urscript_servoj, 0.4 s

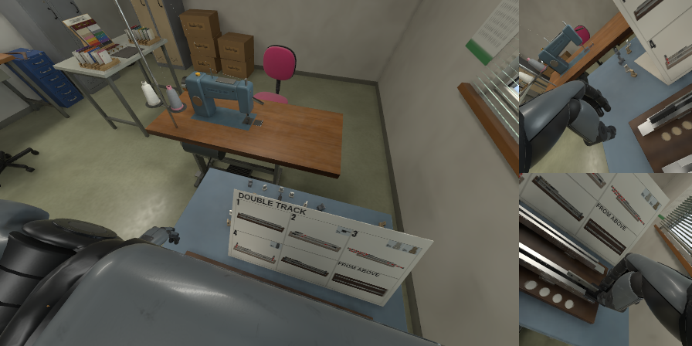R joints -34 92 -78 119 -80 -62 150, 57 -323 63, 5 -1 -100, 99 -9 6, 0, tips 17 37 123, 24 53 125, 6 54 124, -14 43 56. L joints 15 116 -112 134 -75 -44 153, 164 345 127, 0 0 -100, -100 -1 0, 29, tips 17 -24 123, 26 -70 125, 6 -69 124, -13 -40 66. Torso joints 733. Base. Camera 120 21 738, 56 17 -81, 29 -96 0
servoj([-0.5918, 1.6126, -1.3679, 2.0761, -1.3963, -1.0856, 2.6243]) # right
rq_move(255) # right
set_thumb([0.017, 0.037, 0.123]) # right
set_index([0.024, 0.053, 0.125]) # right
set_middle([0.006, 0.054, 0.124]) # right
set_ring([-0.014, 0.043, 0.056]) # right
servoj([0.2625, 2.0313, -1.9490, 2.3405, -1.3030, -0.7626, 2.6735]) # left
rq_move(179) # left
set_thumb([0.017, -0.024, 0.123]) # left
set_index([0.026, -0.070, 0.125]) # left
set_middle([0.006, -0.069, 0.124]) # left
set_ring([-0.013, -0.040, 0.066]) # left
set_torso([0.733])
set_base([0.000, 0.000, 0.0000])

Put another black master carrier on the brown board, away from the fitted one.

servoj([-0.5900, 1.6033, -1.3677, 2.0789, -1.3946, -1.0791, 2.6181]) # right
rq_move(254) # right
set_thumb([0.020, 0.054, 0.117]) # right
set_index([0.023, 0.042, 0.121]) # right
set_middle([0.006, 0.046, 0.121]) # right
set_ring([-0.013, 0.043, 0.056]) # right
servoj([0.2625, 2.0319, -1.9492, 2.3421, -1.3018, -0.7628, 2.6716]) # left
rq_move(178) # left
set_index([0.025, -0.070, 0.124]) # left
set_middle([0.006, -0.069, 0.125]) # left
